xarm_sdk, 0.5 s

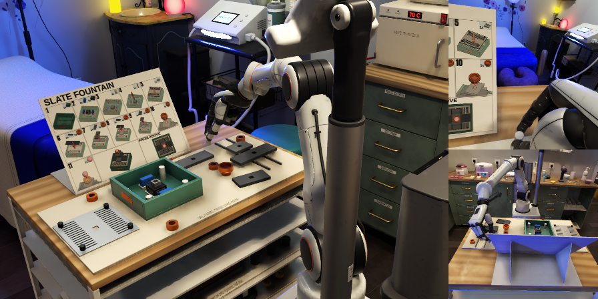R 738 -231 69, 25 38 -89, 86 -51 2, 2, tips 21 49 176, 23 83 178, 9 62 98, -14 57 88, -30 57 79. Base. Camera -447 727 740, 68 -59 -43, -67 -74 -5
arm.set_servo_cartesian([737.8, -231.4, 69.3, 178.5, -27.1, 60.1])
arm.set_gripper_position(11)
arm.move_thumb(21.5, 49.4, 176.1)
arm.move_index(23.3, 83.0, 177.6)
arm.move_middle(9.1, 62.1, 98.2)
arm.move_ring(-14.2, 57.1, 87.5)
arm.move_little(-29.9, 57.2, 78.7)
base.move(0.0, 0.0, 0.0)

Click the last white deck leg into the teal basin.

arm.set_servo_cartesian([738.4, -232.0, 83.8, 178.5, -26.7, 60.1])
arm.set_gripper_position(0)
arm.move_thumb(22.5, 65.5, 171.0)
arm.move_index(24.4, 69.0, 172.5)
arm.move_middle(9.3, 62.2, 90.8)
arm.move_ring(-14.0, 58.8, 80.4)
arm.move_little(-30.5, 59.3, 72.7)
